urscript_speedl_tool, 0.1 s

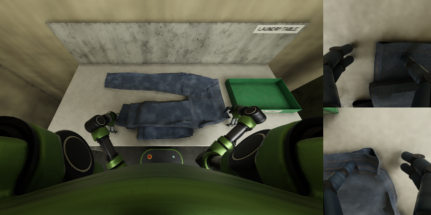R 487 752 294, 0 100 0, 3 0 -100, 86, tips 0 -52 146, 12 51 147, -12 51 147. L -321 756 245, 0 100 0, 25 0 97, 85, tips 0 52 146, 12 -51 147, -12 -51 147. Base. Head 0 63. Camera 775, 0 89 45, 100 0 0

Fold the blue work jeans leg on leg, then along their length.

speedl(in_tool([-0.007, 0.001, 0.005, 0.00, 0.00, 0.00]), a=5) # right
rq_move(81) # right
set_thumb([0.000, 0.000, 0.000]) # right
set_index([0.000, 0.000, 0.000]) # right
set_middle([0.000, 0.000, 0.000]) # right
speedl(in_tool([-0.001, 0.000, 0.012, 0.00, 0.00, 0.00]), a=5) # left
rq_move(81) # left
set_thumb([0.000, 0.000, 0.000]) # left
set_index([0.000, 0.000, 0.000]) # left
set_middle([0.000, 0.000, 0.000]) # left
set_base([0.000, 0.000, 0.00])
set_head([0.00, 0.00])
